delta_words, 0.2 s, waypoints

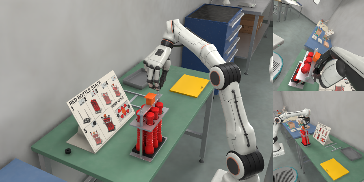R 108 730 1346, -3 100 -5, -63 -6 -77, 20, tips 21 46 176, 33 87 178, 9 87 177, -14 61 79, -31 59 72. Base. Camera 1052, 0 49 87, 100 0 0

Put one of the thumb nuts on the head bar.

R near 1 close 15t502527491i498484494m500486494r499500500l501500500 B500500500
